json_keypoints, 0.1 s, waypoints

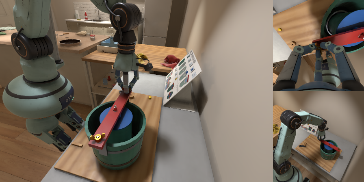R 441 -155 1017, 0 1 -100, -85 -53 -1, 11, tips 0 -12 147, 13 7 147, -13 7 145. Base. Camera 496 -586 1295, -3 83 -56, 100 6 4
{"arm": {"points": [440.9, -155.9, 1136.8, 454.5, -146.9, 1016.9, 428.1, -163.6, 1016.7], "thumb": [0.0, -11.8, 147.3], "index": [13.0, 6.5, 147.1], "middle": [-12.7, 7.0, 145.5]}, "base": [0.0, 0.0, 0.000]}

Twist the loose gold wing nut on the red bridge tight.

{"arm": {"points": [440.0, -156.3, 1137.8, 450.0, -155.4, 1017.8, 429.9, -156.4, 1017.8], "thumb": [0.0, -9.8, 146.2], "index": [9.0, 5.0, 145.6], "middle": [-10.2, 6.0, 144.5]}, "base": [-0.4, -0.5, 0.000]}
